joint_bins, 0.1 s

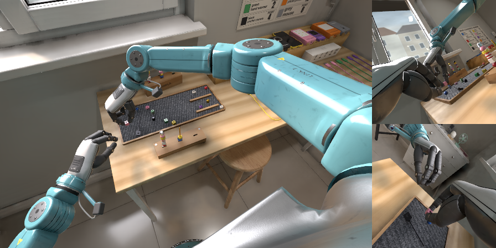R joints 86 20 -88 63 108 -55 -54, 582 -39 54, 0 0 -100, 6 100 0, 0, tips 15 36 124, 16 58 125, 7 43 66. L joints 22 28 -43 101 -41 1 81, 519 22 55, 50 -64 -59, -54 30 -79, 2, tips 15 -38 124, 21 -55 125, 4 -56 125. Torso joints 229. Base. Camera 166 -36 524, 52 -29 -80, -49 -87 0

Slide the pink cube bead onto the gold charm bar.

136 140 120 149 123 137 151 0 128 128 128 128 128 128 128 128 128 128 129 128 129 128 127 128 6 128 128 128 128 128 128 128 128 128 127 128 128 128
